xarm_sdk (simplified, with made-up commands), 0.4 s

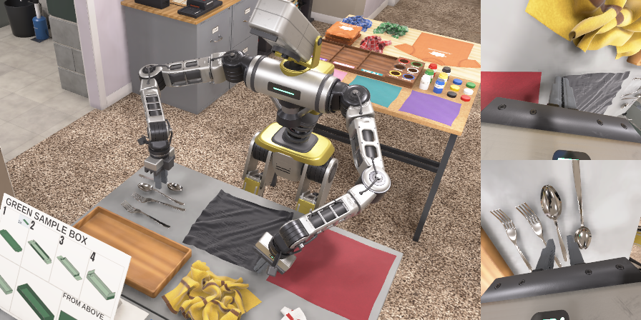R 416 -281 879, 0 0 -100, -100 -6 0, 24. L 536 169 841, -1 -42 -91, -1 -91 42, 2. Base. Camera 1433 566 1952, -71 -38 -59, -50 86 5
right.set_servo_cartesian([415.9, -281.2, 878.9, 179.9, -0.1, -86.3])
right.set_gripper_position(189)
left.set_servo_cartesian([535.9, 168.6, 841.2, 155.0, 0.3, -0.5])
left.set_gripper_position(13)
base.move(0.0, 0.0, 0.0)

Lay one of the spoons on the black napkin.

right.set_servo_cartesian([419.6, -287.6, 858.4, 179.9, 0.0, -87.4])
right.set_gripper_position(169)
left.set_gripper_position(0)
base.move(-0.2, 0.0, 0.0)
